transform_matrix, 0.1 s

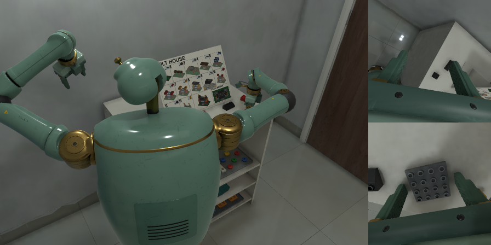R 559 -535 14, 0 0 -100, 81 -59 0, 82. L 507 268 319, 43 0 -90, 61 -74 29, 73. Base. Camera -614 73 926, 77 -17 -61, -21 -98 2
right matrix: 0.590 0.807 0.003 0.559 0.807 -0.590 0.001 -0.535 0.003 0.002 -1.000 0.014; gripper: 0.082
left matrix: 0.664 0.608 0.435 0.507 0.675 -0.738 0.001 0.268 0.322 0.292 -0.901 0.319; gripper: 0.073
base: 0.000 0.000 0.000

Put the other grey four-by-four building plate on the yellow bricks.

right matrix: 0.590 0.807 0.003 0.560 0.807 -0.590 0.001 -0.535 0.003 0.002 -1.000 0.014; gripper: 0.042
left matrix: 0.664 0.608 0.434 0.507 0.675 -0.738 0.001 0.268 0.321 0.292 -0.901 0.318
